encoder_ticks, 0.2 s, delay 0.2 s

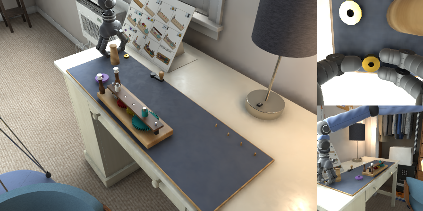R joints 95 -2 -117 84 -64 7 -16, 727 201 13, 0 0 -100, -97 -23 0, 24, tips 0 -24 158, 15 22 160, -15 22 160. Torso joints 697. Base. Camera 402 -949 701, 33 67 -66, 89 -45 -1
3124,2020,721,3004,1325,2126,1867,24,0,-24,158,15,22,160,-15,22,160,697,0,0,2048

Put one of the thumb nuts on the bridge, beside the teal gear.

3124,2020,721,3004,1325,2126,1866,12,0,-19,159,15,14,160,-15,14,160,697,0,0,2048
